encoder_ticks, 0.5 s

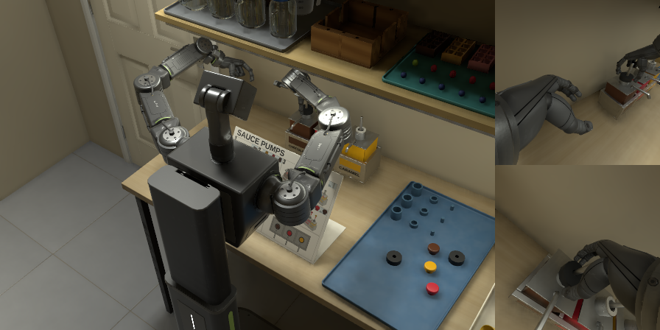R joints 98 -4 -97 61 66 -72 69, 624 108 195, 0 0 -100, 100 2 0, 53, tips 13 6 105, 20 72 105, 5 73 105, -8 34 51, -18 33 47. L joints 97 66 -96 67 138 -63 -10, 580 359 243, -16 -62 -76, -97 26 0, 49, tips 13 -8 104, 20 -70 106, 5 -70 106, -8 -34 55, -18 -33 50. Torso joints 734. Base. Camera -767 -805 1391, 56 50 -66, 62 -78 -6
3161,1999,946,2737,2801,1230,2837,53,13,6,105,20,72,105,5,73,105,-8,34,51,-18,33,47,3154,2795,961,2812,3618,1327,1932,49,13,-8,104,20,-70,106,5,-70,106,-8,-34,55,-18,-33,50,734,0,0,2048

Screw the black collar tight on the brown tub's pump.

3094,2086,1058,2732,2971,1389,2220,54,13,6,105,20,72,105,5,73,105,-8,34,55,-17,33,49,3154,2795,961,2811,3618,1326,1931,49,13,-8,105,20,-70,106,5,-70,105,-8,-34,55,-18,-32,50,734,0,0,2048
